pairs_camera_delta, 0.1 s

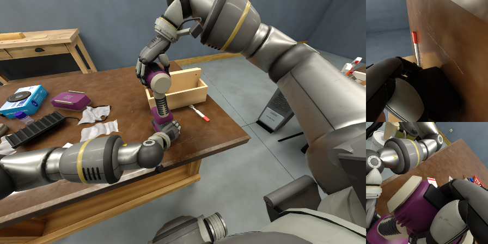R -80 -122 371, 0 68 73, -87 36 -33, 44, tips 14 11 104, 17 68 105, 3 66 106, -11 69 102, -23 81 89. L -68 45 524, -38 -10 92, -87 37 -32, 75, tips 12 3 104, 17 -86 104, 2 -83 106, -12 -82 102, -24 -88 85. Camera 1327, 0 -67 -74

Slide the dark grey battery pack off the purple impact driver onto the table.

R: position x=+1 y=-6 z=-8 rotation rx=+0.1 ry=+0.0 rz=+0.0 grip=-15 thumb thumb_x=+2 thumb_y=+40 thumb_z=-13 index index_x=+0 index_y=-25 index_z=-5 middle middle_x=+0 middle_y=-13 middle_z=-4 ring ring_x=+1 ring_y=-6 ring_z=-1 little little_x=+0 little_y=-1 little_z=+0 | L: position x=+0 y=+1 z=-2 rotation rx=-0.2 ry=-0.4 rz=+0.2 grip=-14 thumb thumb_x=+1 thumb_y=-43 thumb_z=-5 index index_x=+0 index_y=+20 index_z=+4 middle middle_x=+2 middle_y=+22 middle_z=-2 ring ring_x=+2 ring_y=+7 ring_z=+1
